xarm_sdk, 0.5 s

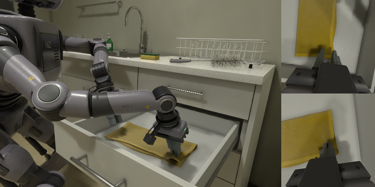R 629 -344 658, 33 22 -92, 72 -69 9, 4. L 427 -188 696, 30 -30 -91, -70 -71 0, 25. Camera 432 -877 998, 13 96 -26, 99 -12 5
right.set_servo_cartesian([628.5, -344.3, 657.6, 174.1, -22.8, 48.7])
right.set_gripper_position(37)
left.set_servo_cartesian([426.9, -187.7, 696.2, 179.8, -24.8, -44.3])
left.set_gripper_position(228)

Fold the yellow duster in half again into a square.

right.set_servo_cartesian([628.6, -344.3, 657.6, 174.1, -22.8, 48.8])
right.set_gripper_position(57)
left.set_servo_cartesian([428.1, -189.8, 687.1, 179.8, -24.6, -43.9])
